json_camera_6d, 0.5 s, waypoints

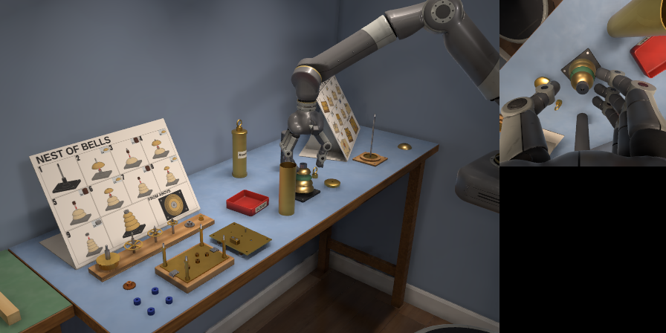R 172 -15 1537, -1 92 39, -99 5 -14, 63, tips 0 -55 176, 30 31 178, 0 32 178, -30 31 178. Camera 701, 0 -92 -39
{"arm": {"position": [0.172, -0.015, 1.537], "rotation": [0.147, 0.389, -0.910, -0.989, 0.052, -0.137], "gripper": 0.063, "thumb": [0.000, -0.055, 0.176], "index": [0.030, 0.031, 0.178], "middle": [0.000, 0.032, 0.178], "ring": [-0.030, 0.031, 0.178]}}

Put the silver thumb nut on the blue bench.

{"arm": {"position": [0.172, -0.015, 1.537], "rotation": [0.146, 0.388, -0.910, -0.989, 0.052, -0.137], "gripper": 0.037, "thumb": [0.000, -0.032, 0.176], "index": [0.030, 0.027, 0.178], "middle": [0.000, 0.027, 0.178], "ring": [-0.030, 0.027, 0.178]}}
